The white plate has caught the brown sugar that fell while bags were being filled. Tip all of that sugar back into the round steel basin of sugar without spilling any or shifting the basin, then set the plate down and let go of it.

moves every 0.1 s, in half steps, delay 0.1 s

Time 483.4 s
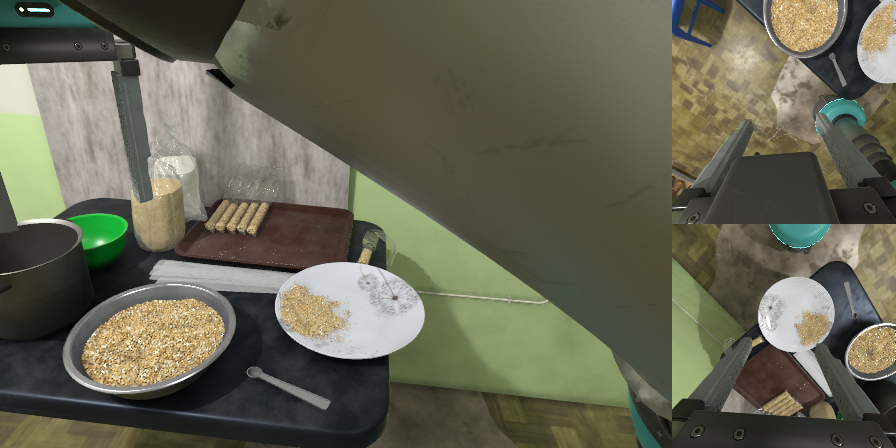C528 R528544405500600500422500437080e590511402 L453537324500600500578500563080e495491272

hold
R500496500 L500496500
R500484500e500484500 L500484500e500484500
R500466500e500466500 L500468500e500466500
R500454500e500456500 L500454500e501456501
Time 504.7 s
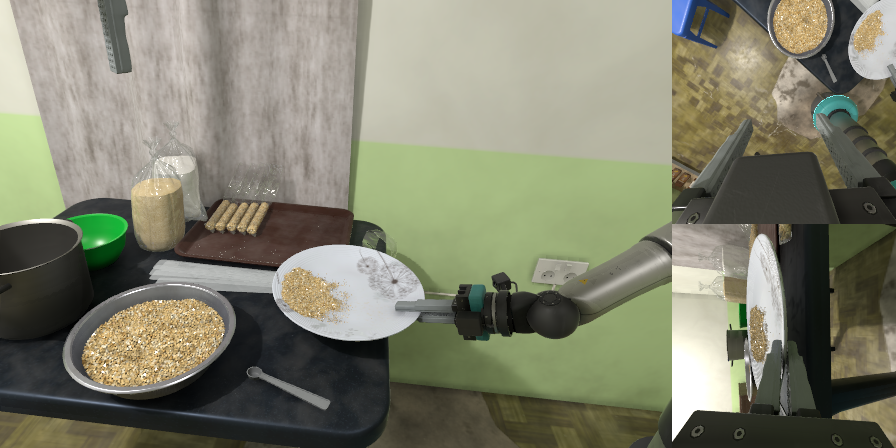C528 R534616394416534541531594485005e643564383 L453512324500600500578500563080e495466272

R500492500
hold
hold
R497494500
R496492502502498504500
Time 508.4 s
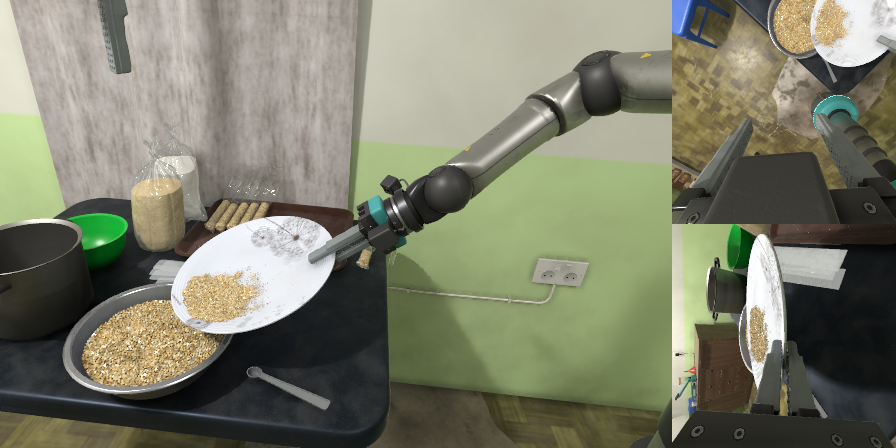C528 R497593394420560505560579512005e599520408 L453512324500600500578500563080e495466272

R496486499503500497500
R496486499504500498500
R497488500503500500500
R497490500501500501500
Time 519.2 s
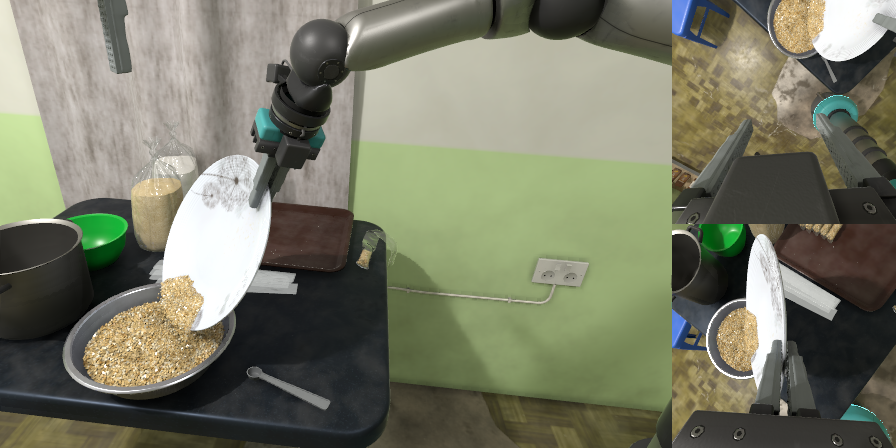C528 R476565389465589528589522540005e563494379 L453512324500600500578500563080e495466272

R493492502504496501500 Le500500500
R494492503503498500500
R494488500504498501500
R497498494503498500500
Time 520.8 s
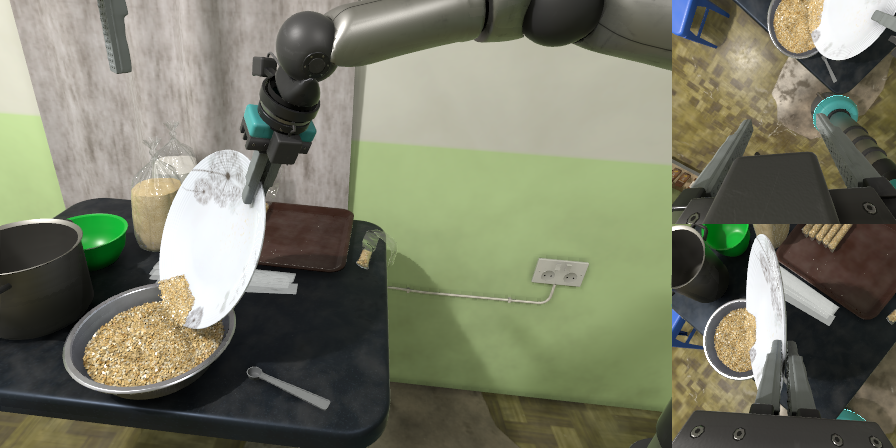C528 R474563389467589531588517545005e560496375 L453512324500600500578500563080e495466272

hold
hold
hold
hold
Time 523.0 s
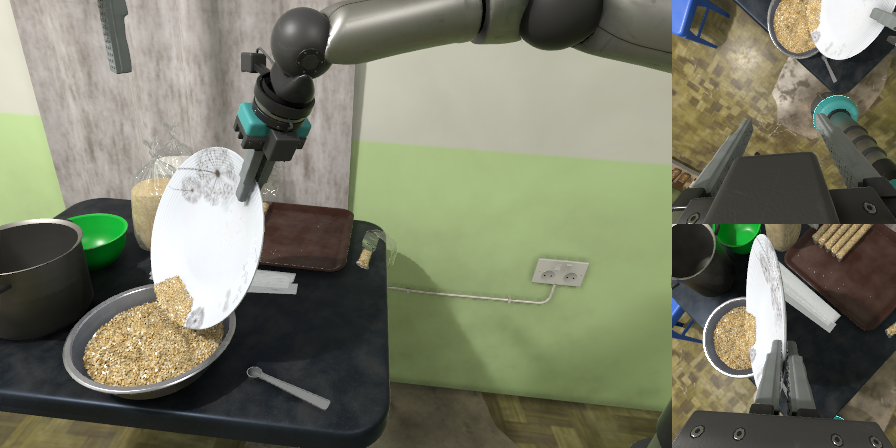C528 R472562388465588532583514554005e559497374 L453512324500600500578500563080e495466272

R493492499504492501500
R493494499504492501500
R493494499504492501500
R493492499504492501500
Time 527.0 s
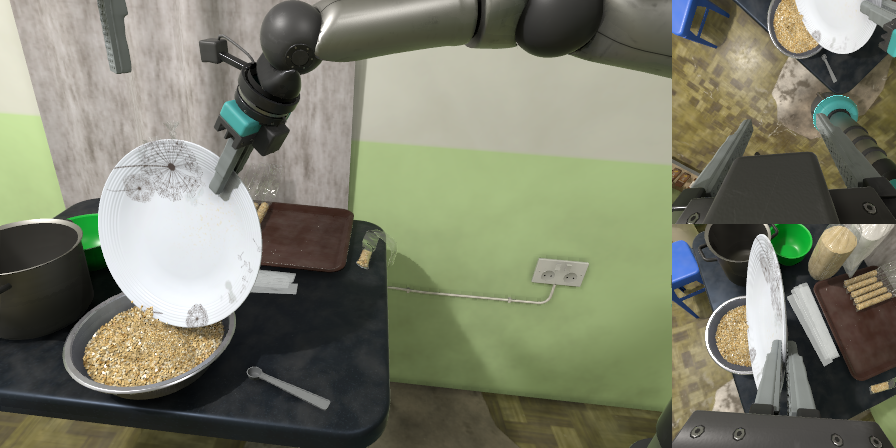C528 R464558386455584531552497585005e558498371 L453512324500600500578500563080e495466272

R491492497506490500500
R493494496506490503500
R494494500506488503500
R494494503506488503500
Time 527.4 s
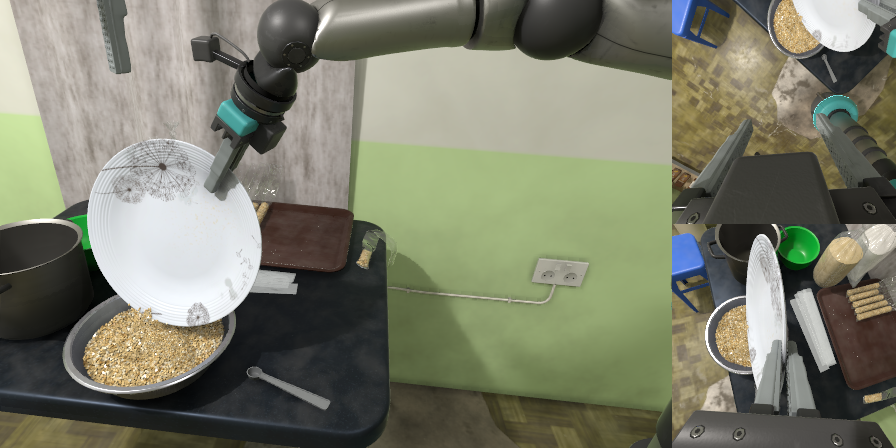C528 R462557385453583531545493589005e557499371 L453512324500600500578500563080e495466272

R494494500503490503500
R494494497503492503500
R496494499503496503500
R496494499503496503500
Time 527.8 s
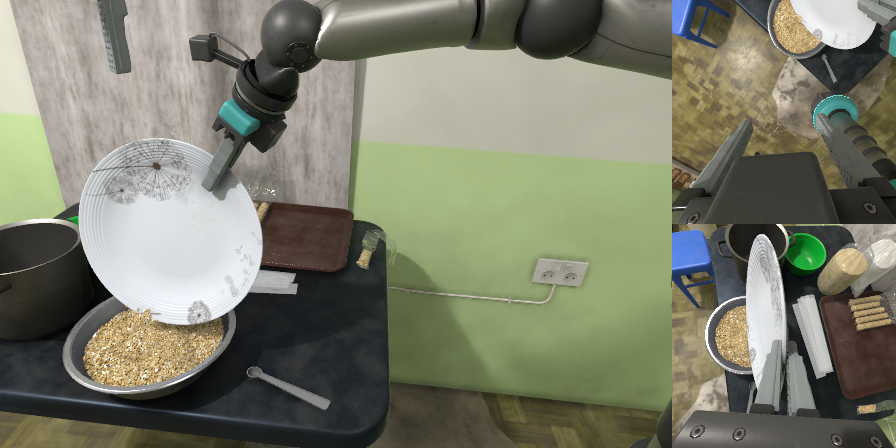C528 R461557386450582529538490592005e558499372 L453512324500600500578500563080e495466272

hold
hold
hold
R500496506504500501500
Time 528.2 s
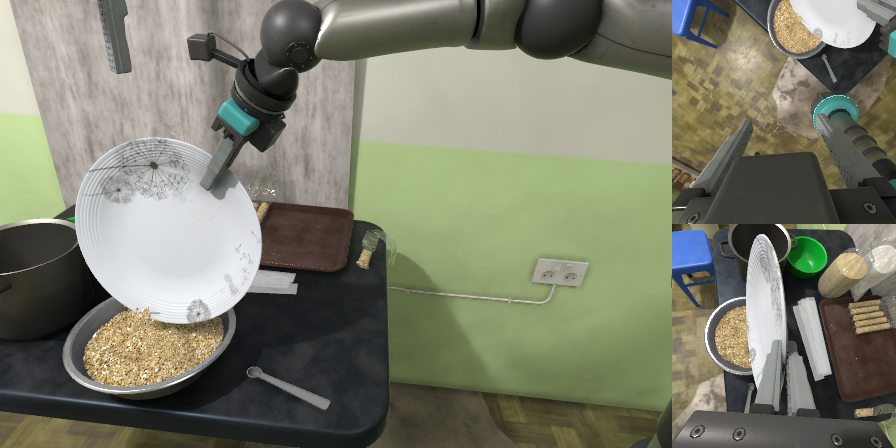C528 R461556385450581529536489593005e558499371 L453512324500600500578500563080e495466272

R500496508
R498498496497500503500
R497500483490500504500
R500498494499500501500
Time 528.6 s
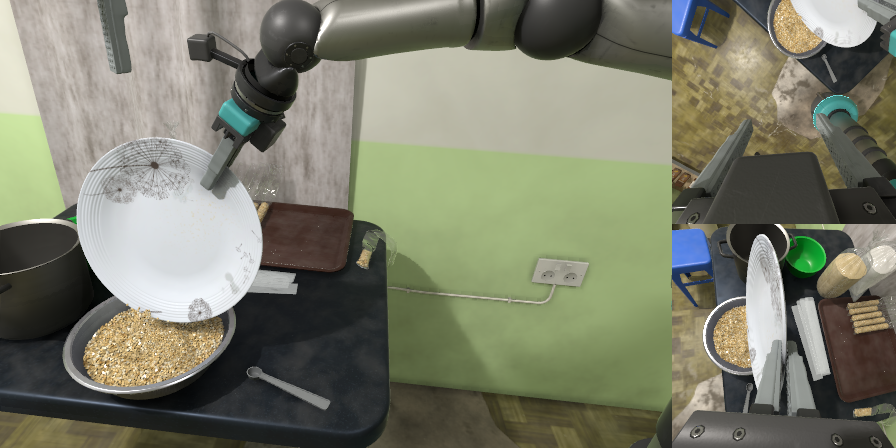C528 R461557385450582529536489593005e558499371 L453512324500600500578500563080e495466272

R503494514510500501500
R502496504503500503500
R497500486490500504500
R497498494497500503500
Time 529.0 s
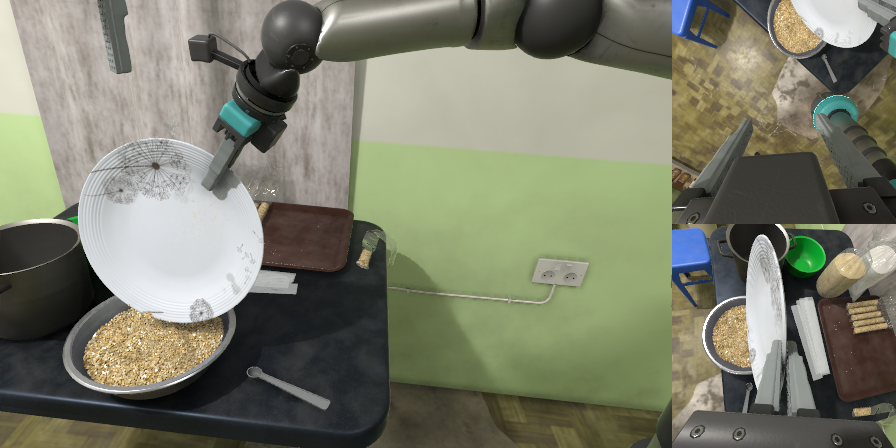C528 R461557385450582529536489593005e558498372 L453512324500600500578500563080e495466272

R500492514510500501500
R500494511507500501500
R497498494497500503500
R497498492494500503500
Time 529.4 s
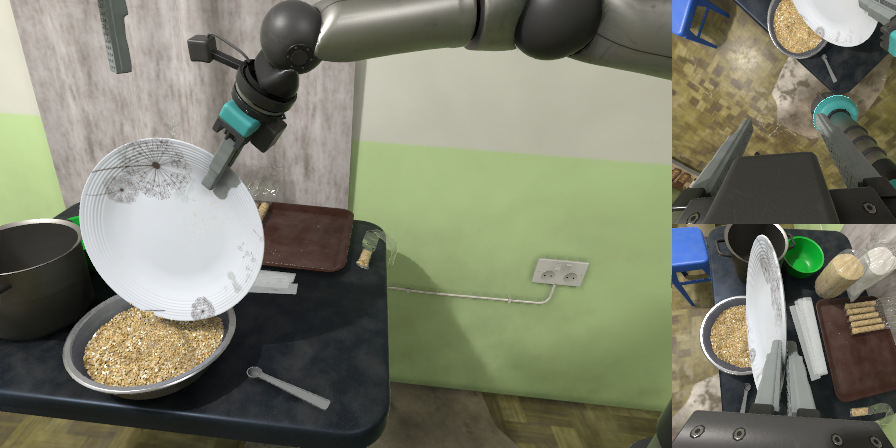C528 R461557386450581531536487592005e558499371 L453512324500600500578500563080e495466272

hold
hold
hold
hold
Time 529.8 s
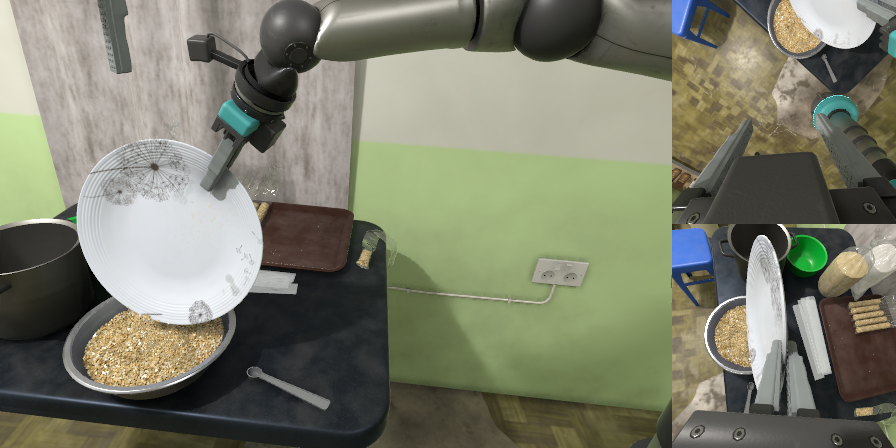C528 R461557385450582529536489593005e558499371 L453512324500600500578500563080e495466272

hold
hold
R500496500499502504500
R502496504497504503500
R502496507494504503500
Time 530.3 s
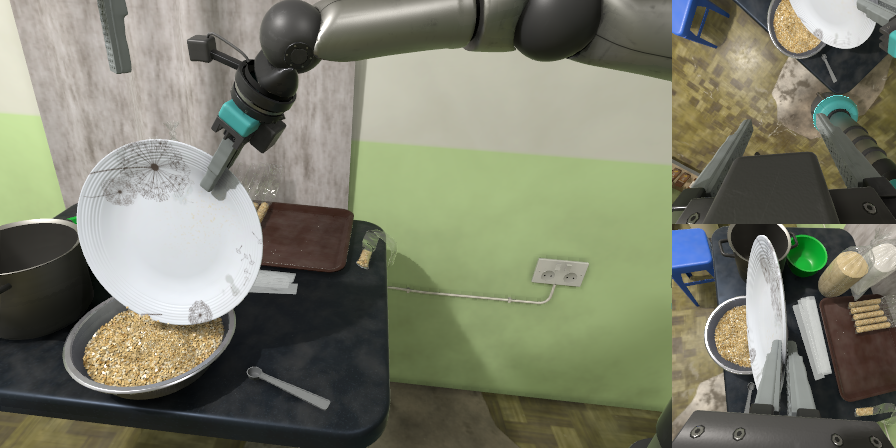C528 R461557385450582529536489593005e558499372 L453512324500600500578500563080e495466272

R503496508493506504500
R505496513492508503500
R509494514492508503500
R512496514490510504500
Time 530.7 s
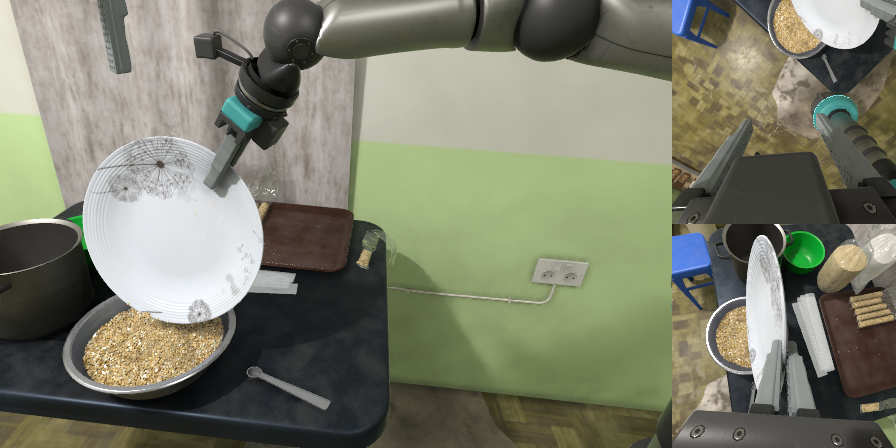C528 R462557388451583527541494591005e558499373 L453512324500600500578500563080e495466272

R513496518487512505500e509492514
R517500519486512503500 Le500500500
R522500524486514506500
R526498525485516507500
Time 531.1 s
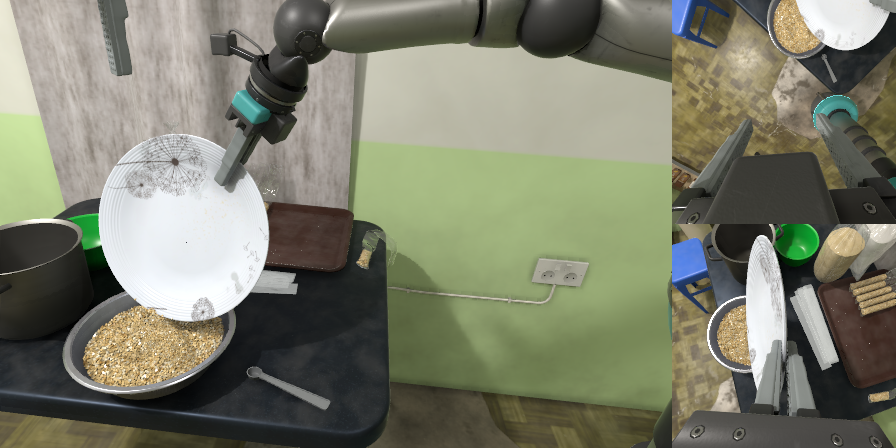C528 R465557391453585523548503588005e561498377 L453512324500600500578500563080e495467273

R533506523483516506500
R533504523482516507500
R537508525482518507500
R542510523480520509500
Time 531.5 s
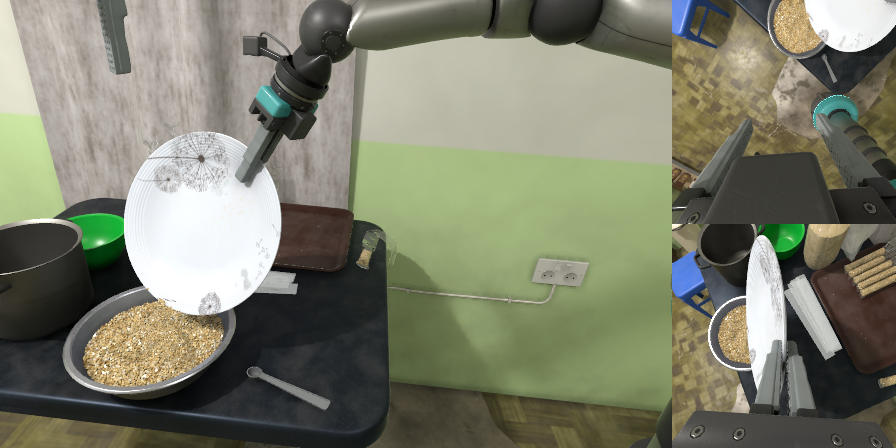C528 R472558397452586518558516580005e567496386 L453512324500600500578500563080e495466272

R546516522479520510500
R549518522480520512500
R554522519480520512500
R553522514481520515500
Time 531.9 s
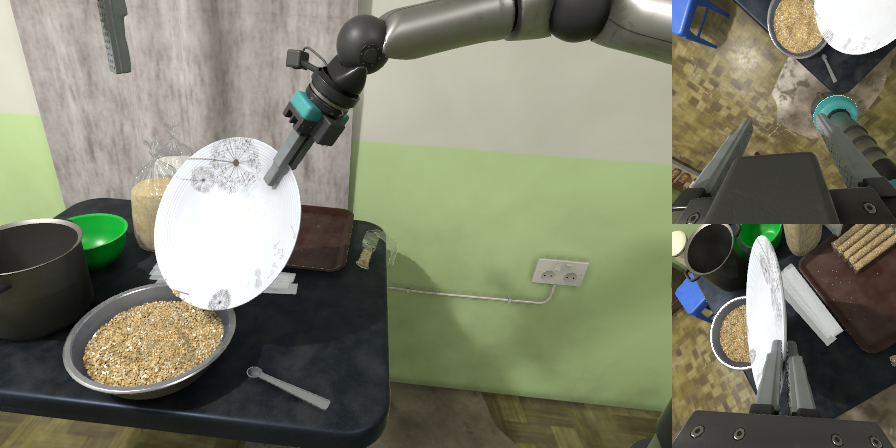C528 R482562402449585513568531567005e578495396 L453512324500600500578500563080e495466272

R554528513479520516500
R557532510479522516500
R557532507479522516500
R555532503481522517500
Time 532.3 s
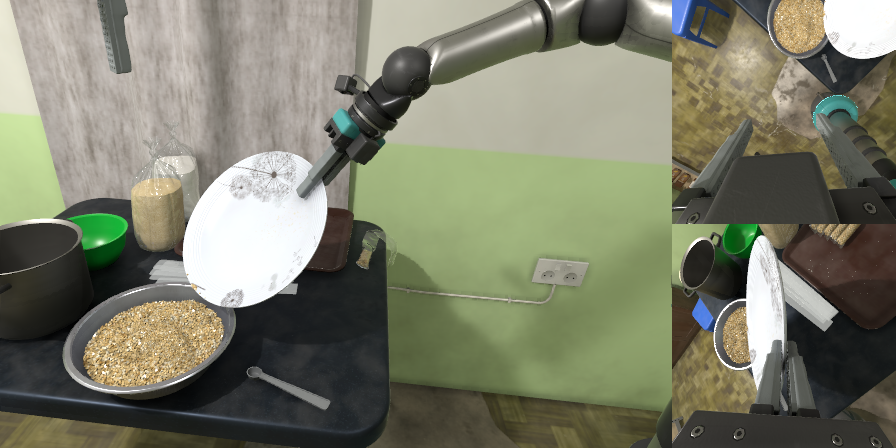C528 R494569405442581510573547549005e592496405 L453512324500600500578500563080e495466272

R555534500482522519500
R555534497482520519500
R552534492483520520500
R548534490485520522500
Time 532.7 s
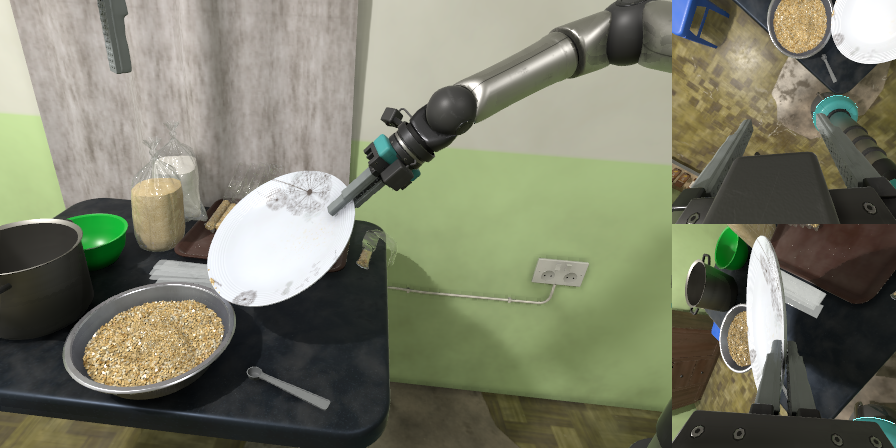C528 R506577405434574509573562529005e606504411 L453512324500600500578500563080e495466272

R545536488485520522500
R544538489488520521500
R542538485491518521500
R541538484492518520500
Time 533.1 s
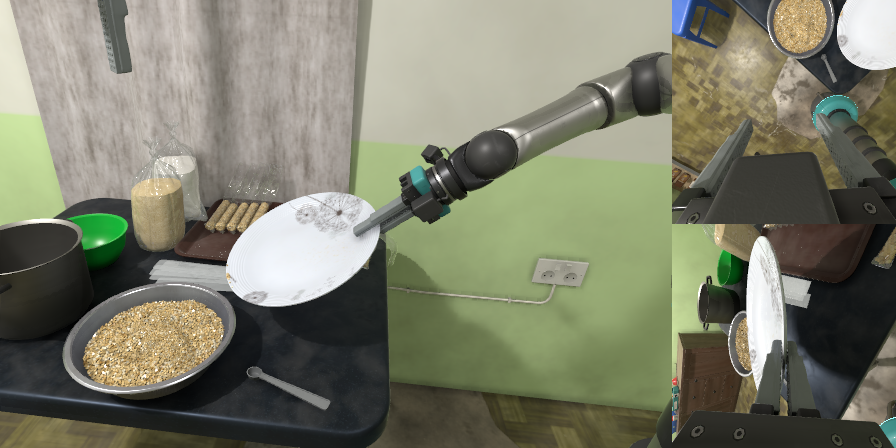C528 R515585403426566512567573513005e622523412 L453512324500600500578500563080e495466272

R535536484493516519500
R532536484495516520500
R529536484495516520500
R525538482496514518500
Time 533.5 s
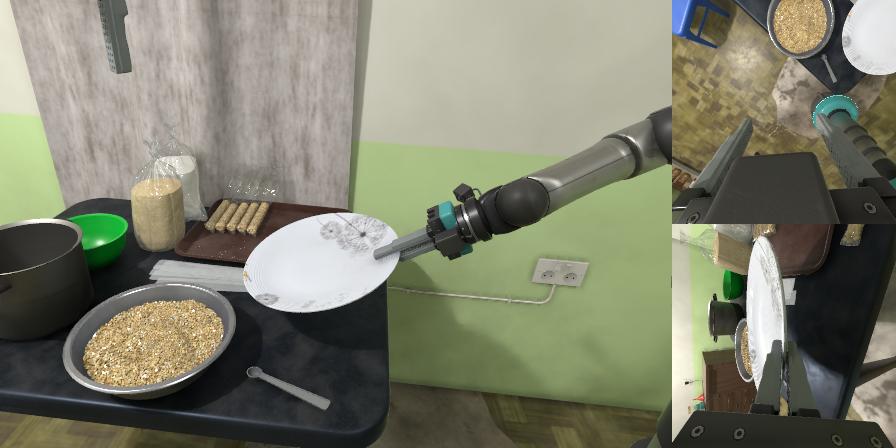C528 R524595400419555521556583497005e634539406 L453512324500600500578500563080e495466272

R519534485498512517500
R517534485499514518500e520548461
R515532487500512517500
R515532487500510514500
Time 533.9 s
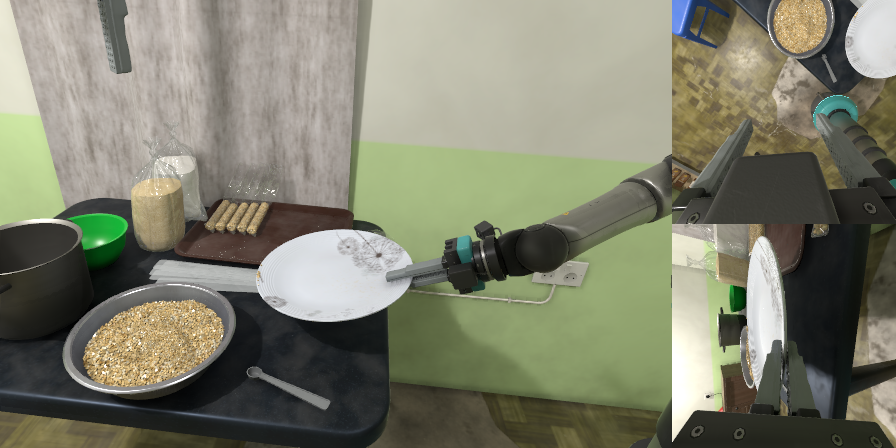C528 R530604397416546529545588488005e640551398 L453512324500600500578500563080e495466272

R515532490500510511500
R511528491500508511500
R508526494502508510500
R507524496500506508500
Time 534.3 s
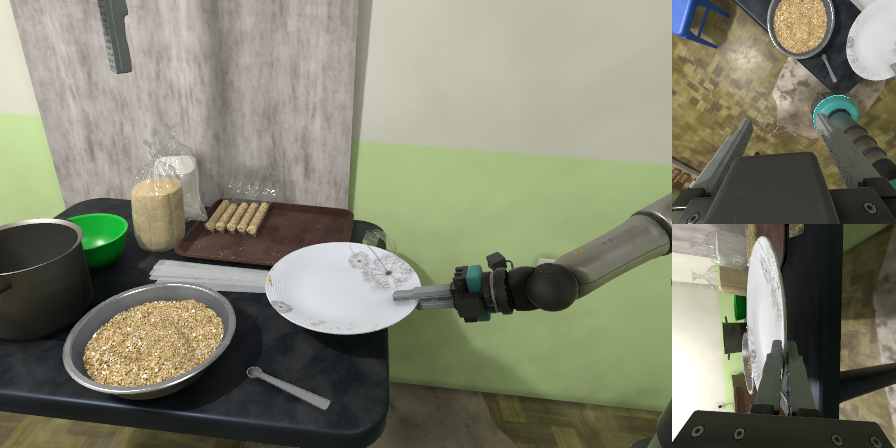C528 R533611394415540535537592484005e642559390 L453512324500600500578500563080e495466272

R506520497500504506500
R507516498502504504500
R506512500
R504510501
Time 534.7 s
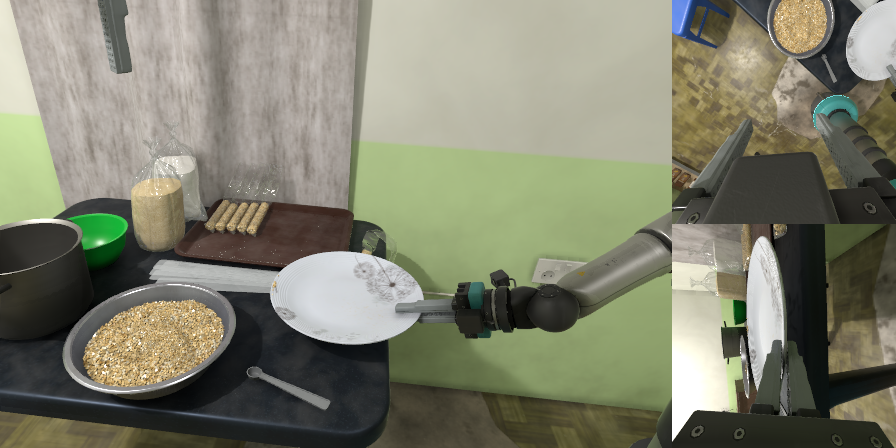C528 R534617394416538538534592482005e643562386 L453512324500600500578500563080e495466272

R504510501
R503510503
R501506501503502506500
R500506500
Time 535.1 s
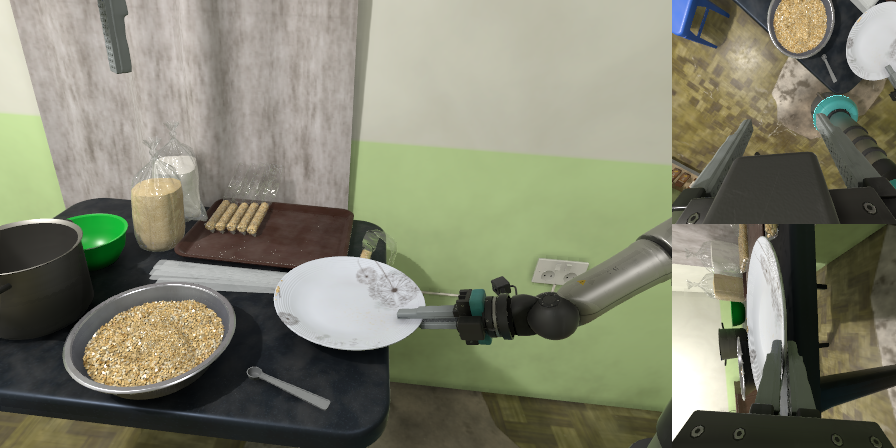C528 R535620394416538539534592482005e643563385 L453512324500600500578500563080e495466272

R500504497
R501502499
hold
R500498500
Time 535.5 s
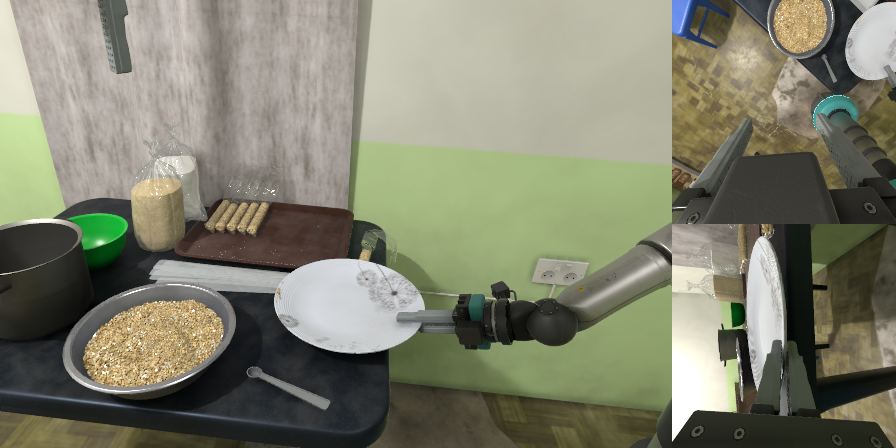C528 R535622394416538539533593482005e642565383 L453512324500600500578500563080e495466272

hold
R499496499503500506500
hold
hold
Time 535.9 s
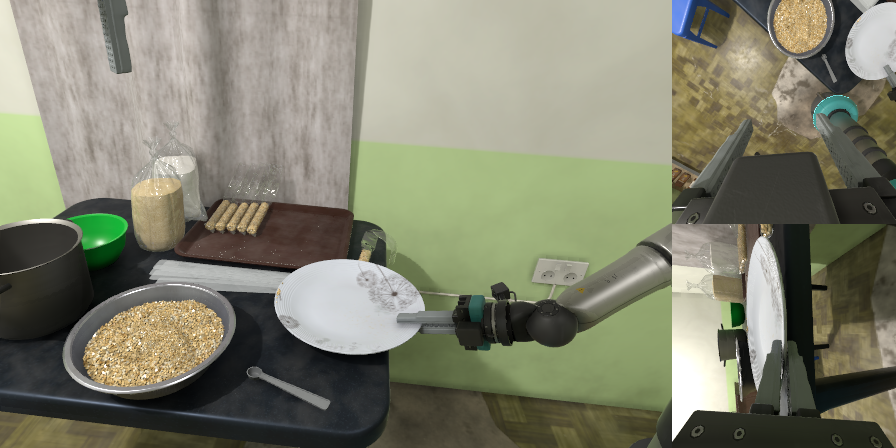C528 R535622394416537540533593483005e642565383 L453512324500600500578500563080e495466272

R499494501
hold
hold
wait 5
R499488499503500503500
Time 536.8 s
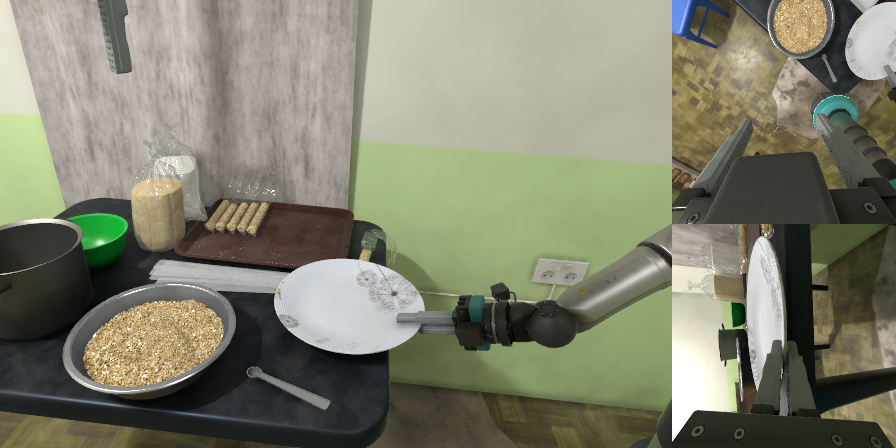C528 R535622394416537540533593483005e642565383 L453512324500600500578500563080e495466272

R496480499501498501500
R494472500501498501500
R494466500501496501500
R490456499503496500500
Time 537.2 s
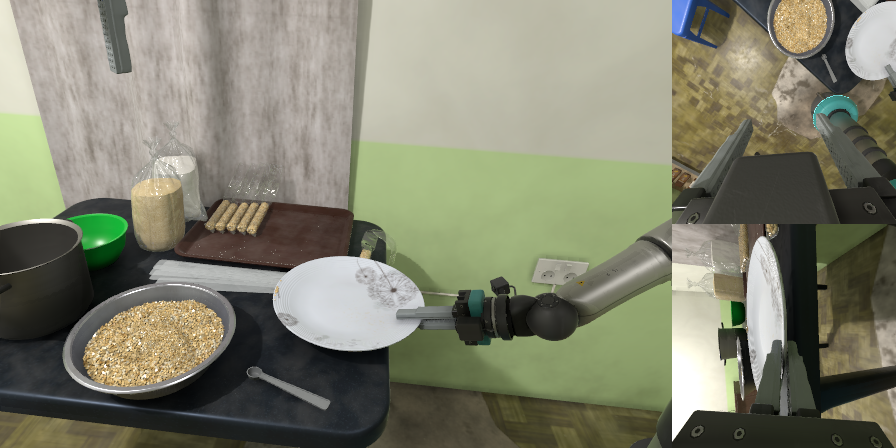C528 R535619394416539539535592483005e643563385 L453512324500600500578500563080e495466272

R489450500503494500500
R486446500504492498500
R480448500504490496500
R470442502503488494500
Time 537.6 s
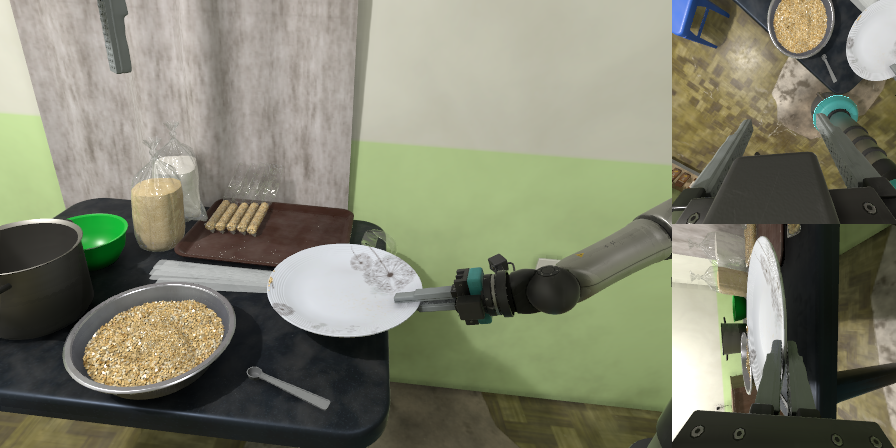C528 R533610394416542535540591485005e643558390 L453512324500600500578500563080e495466272

R466442504503486491500
R462442505505486489500
R458446504505484489500e449446548
R455448504505484489500
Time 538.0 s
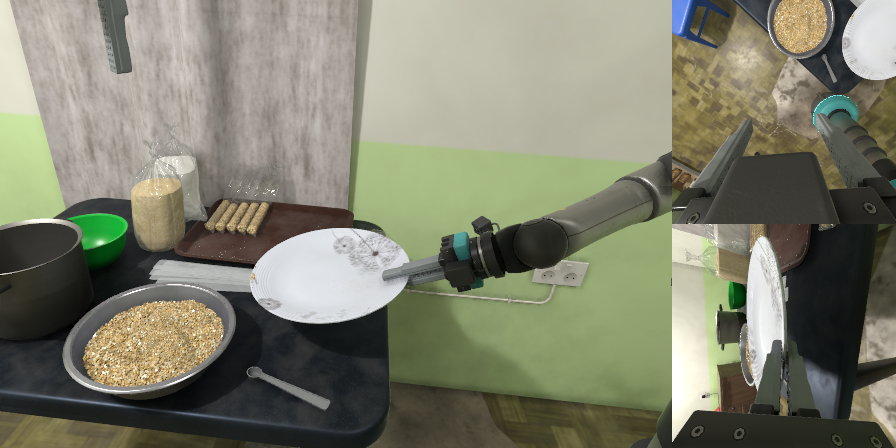C528 R526599394418551527551586491005e636549400 L453512324500600500578500563080e495466272

R456450505508486488500
R455454504508486488500
R455458504508486488500
R453458502508488488500
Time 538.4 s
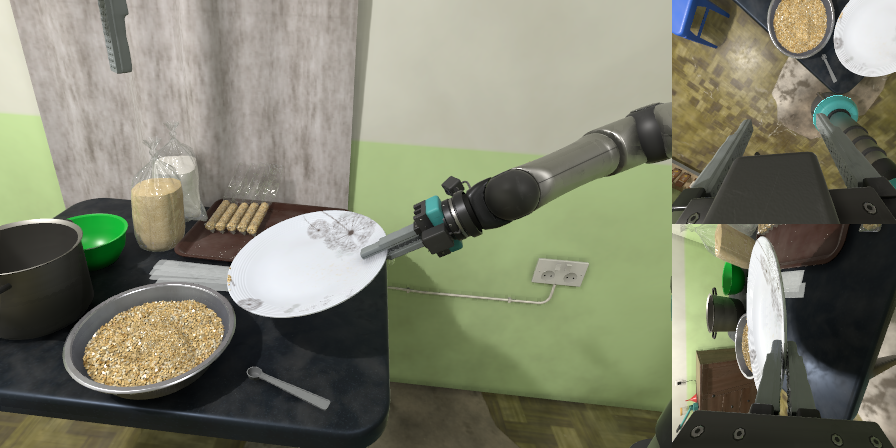C528 R516589395423561519562578502005e623536408 L453512324500600500578500563080e495467272

R452458498510488487500
R450458497511488486500e429448502
R450460497511488486500e432450496
R452460498512488487500
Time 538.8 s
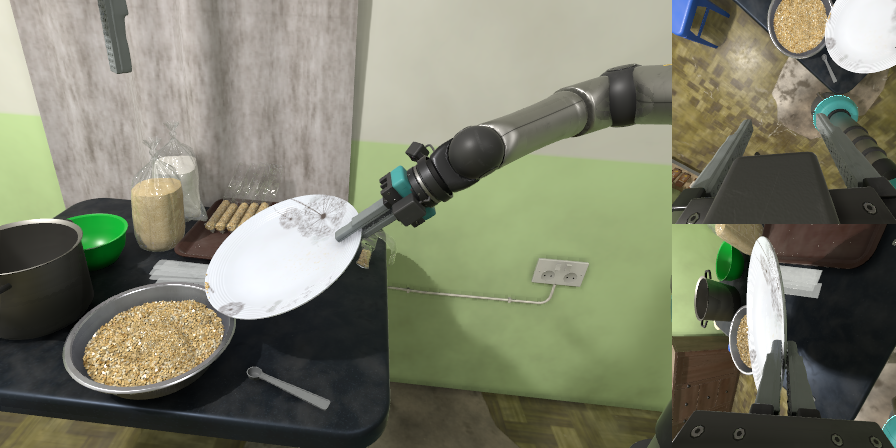C528 R506581394431570516572568513005e608523410 L453512324500600500578500563080e495467273

R456464500513488490500
R458464501514486488500
R459464502514486486500
R459462502515486487500
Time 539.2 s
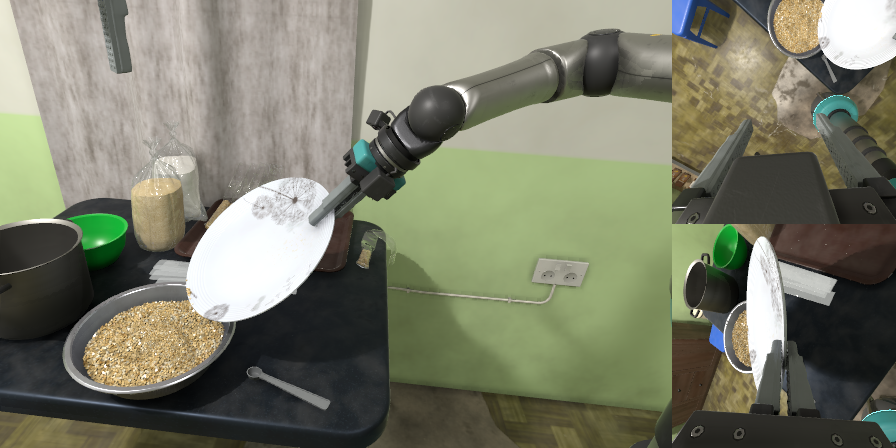C528 R496574394439578516579556527005e594512407 L453512324500600500578500563080e495467273

R462464502517484488500
R460468501518484490500
R459470497518484490500
R459472494518482490500
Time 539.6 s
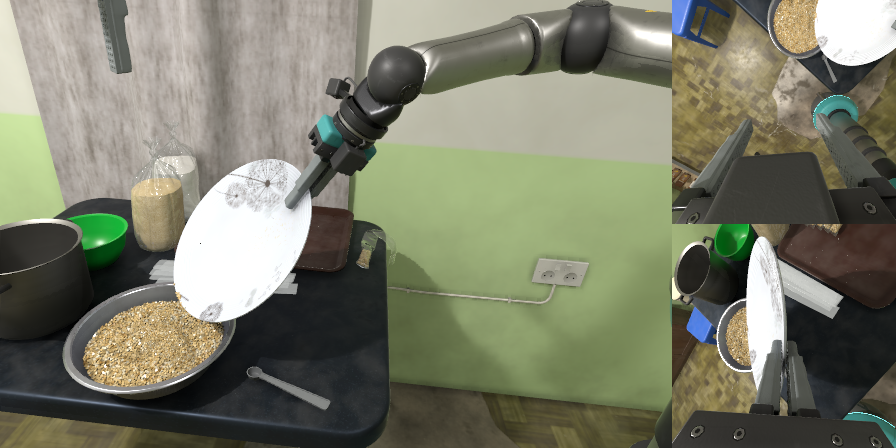C528 R487567394448583519581541542005e582505401 L453512324500600500578500563080e495467273

R460474492518480490500
R463474492520480491500
R464474491518480493500
R466476492518478493500
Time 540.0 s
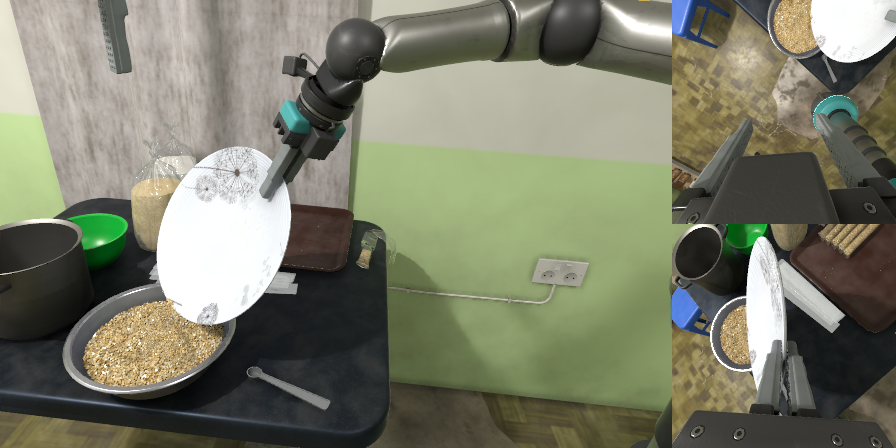C528 R479562392455586523577525559005e572502392 L453512324500600500578500563080e495467273

R467478494518476493500
R469480495518476493500
R469482492517474494500
R470484491518472495500
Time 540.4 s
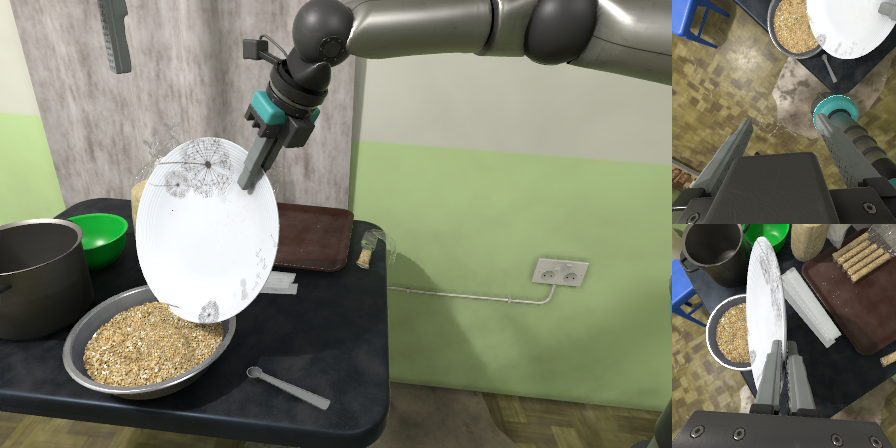C528 R472558391458586527566510574005e564501383 L453512324500600500578500563080e495467273

R474486489518472495500
R476488488518472498500
R477488486518472498500
R478488485518472498500
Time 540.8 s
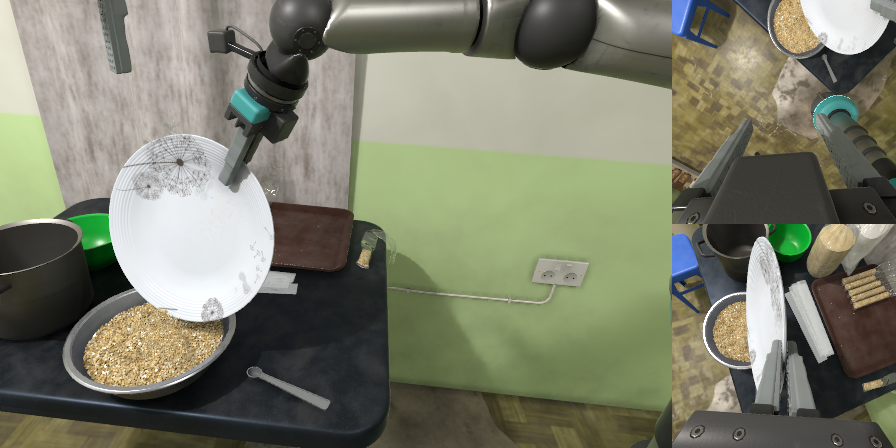C528 R466556388456585529549496587005e560502376 L453512324500600500578500563080e495467273

R480488481518472498500
R483488478518472498500
R487490476520472500500
R488492475521472501500
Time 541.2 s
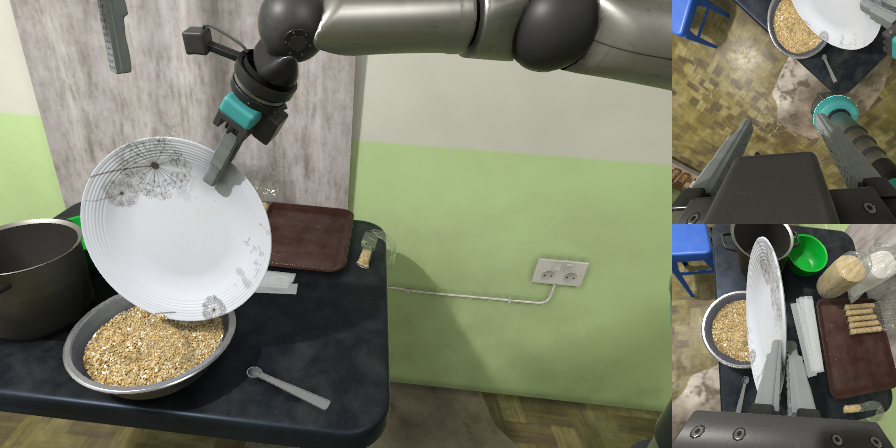C528 R462554384452582531528481594005e558502372 L453512324500600500578500563080e495467273

R491492475518474501500e500486497
R495492476518474501500 Le499496499
R498494476521474501500e503486508
R500494480523474502500
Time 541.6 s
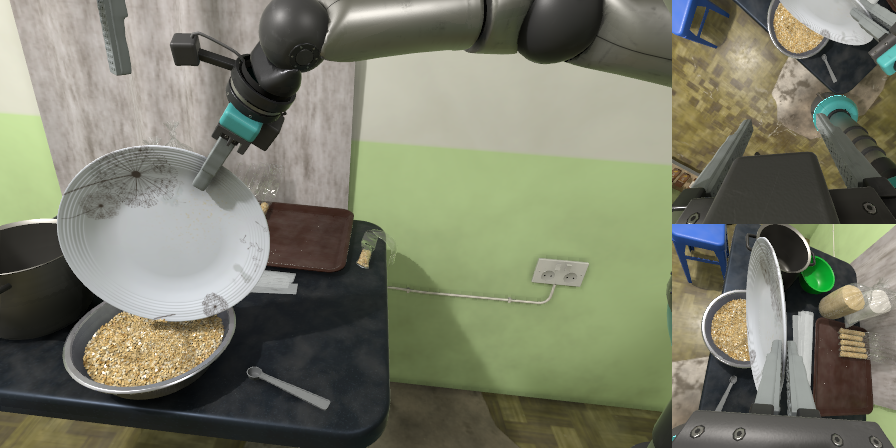C528 R460553379446578532508466594005e558499372 L453512324500600500578500563080e495467273

R502500480523474502500
R501494484521474504500
R502500480518472501500
R500500483518474501500
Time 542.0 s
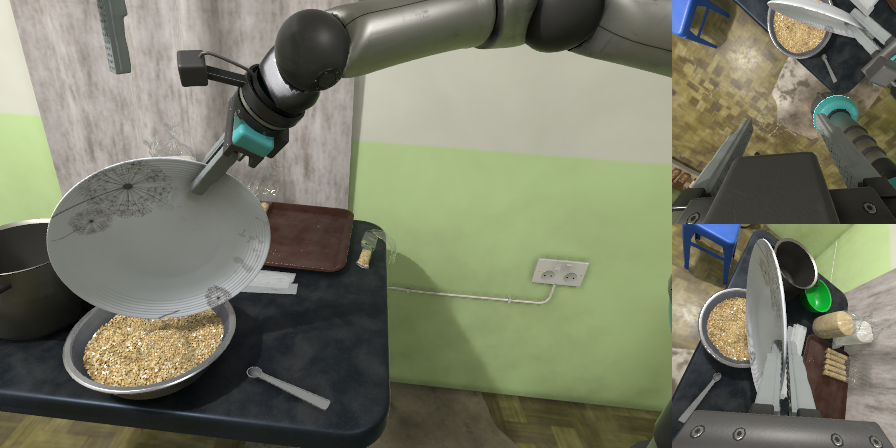C528 R460553374439571534490451586005e560497374 L453512324500600500578500563080e495467273

R497498483518478501500
R497498486516482501500
R497500486513484501500
R497500489511486500500
